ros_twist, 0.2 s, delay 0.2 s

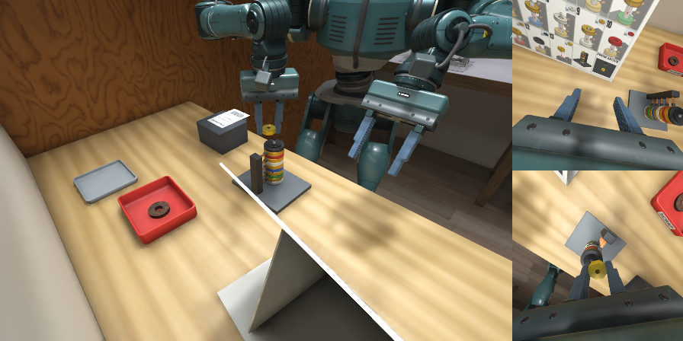R 515 -111 165, 0 0 -100, 51 -86 0, 29. L 580 111 184, 54 -20 -82, -35 -94 0, 60. Base. Camera 981 94 443, -70 -36 -62, -44 90 -3

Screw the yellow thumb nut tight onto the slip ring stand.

right_twist: {linear: {x: 0.001, y: 0.001, z: -0.002}, angular: {x: 0.03, y: -0.02, z: 0.04}}
right_gripper: {position: 0.000}
left_twist: {linear: {x: 0.004, y: 0.007, z: 0.002}, angular: {x: 0.00, y: 0.00, z: 0.00}}
left_gripper: {position: 0.060}
cmd_vel: {linear: {x: 0.000, y: 0.000}, angular: {z: 0.00}}
